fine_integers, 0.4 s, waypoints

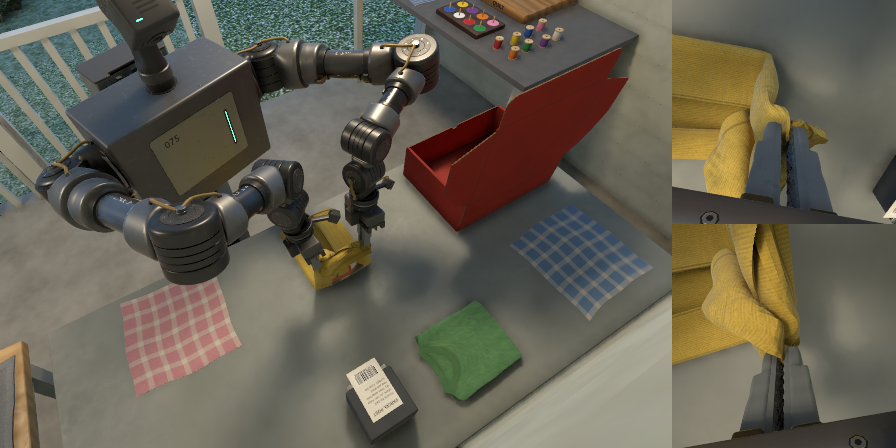R 434 20 933, 21 4 -98, 93 -32 19, 3. L 482 152 933, 15 -16 -98, 93 -31 19, 7. Base. Camera 818 -278 1777, -41 41 -82, 75 66 -5
43429,1968,93294,24571,17816,3056,324,48197,15190,93279,23757,17042,427,651,0,0,0

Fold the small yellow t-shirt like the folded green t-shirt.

41480,2552,93502,24434,17763,3131,99,46274,15800,93519,23681,16976,531,736,9,0,4
